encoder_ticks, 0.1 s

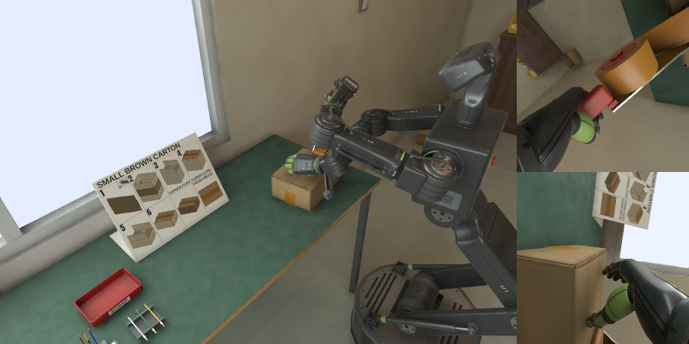R joints 80 -18 -95 74 20 -104 39, 506 123 117, 44 -66 -61, 86 51 6, 88, tips 14 -5 124, 21 99 125, 4 98 125, -12 99 121, -28 97 106. L joints 104 9 -90 88 70 -48 -72, 565 -144 282, 93 -24 -27, 36 70 62, 0, tips 3 -53 107, 19 -33 76, 6 -35 75, -9 -27 73, -19 -29 72. Torso joints 321. Base. Camera -88 1114 942, 51 -63 -58, -80 -60 -6
2955,1842,972,2891,2272,870,2491,88,14,-5,124,21,99,125,4,98,125,-12,99,121,-28,97,106,3231,2149,1019,3048,2846,1505,1234,0,3,-53,107,19,-33,76,6,-35,75,-9,-27,73,-19,-29,72,321,0,0,2048

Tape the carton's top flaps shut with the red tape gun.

2945,1845,966,2891,2270,877,2503,88,36,-5,123,24,99,126,4,99,125,-12,99,122,-28,99,105,3223,2156,1019,3057,2831,1519,1245,0,12,-71,93,19,-33,73,6,-32,70,-9,-28,68,-16,-29,67,321,0,0,2048
